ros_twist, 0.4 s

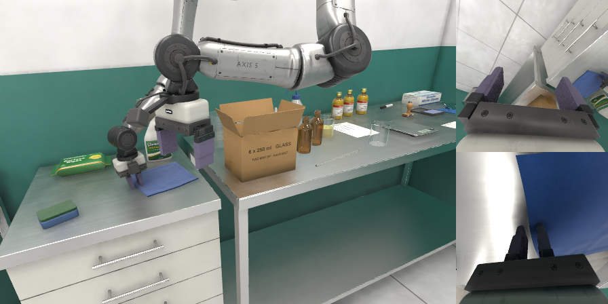R 360 -252 885, -9 1 -100, -97 22 9, 20. L 469 184 1143, 0 0 -100, 0 -100 0, 94. Base. Camera 774 570 1340, -69 -62 -38, -66 75 -4

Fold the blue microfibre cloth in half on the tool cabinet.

right_twist: {linear: {x: 0.000, y: 0.000, z: 0.000}, angular: {x: 0.02, y: -0.01, z: 0.00}}
right_gripper: {position: 0.000}
left_twist: {linear: {x: 0.000, y: 0.000, z: 0.000}, angular: {x: 0.00, y: 0.00, z: 0.00}}
left_gripper: {position: 0.094}
cmd_vel: {linear: {x: 0.000, y: 0.000}, angular: {z: 0.000}}
